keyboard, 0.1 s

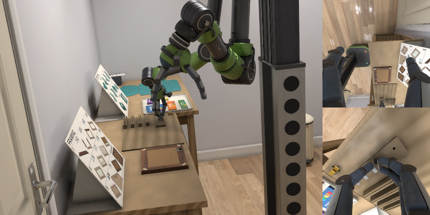R -68 645 2092, 1 100 1, -53 2 -85, 11, tips 0 -15 146, 12 14 147, -12 14 146. L 18 310 1176, -2 100 -2, -100 -2 8, 126, tips 0 75 145, 12 -74 147, -12 -74 147. Base. Camera 1502, -3 28 96, 99 11 0

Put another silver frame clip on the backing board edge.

R> f1
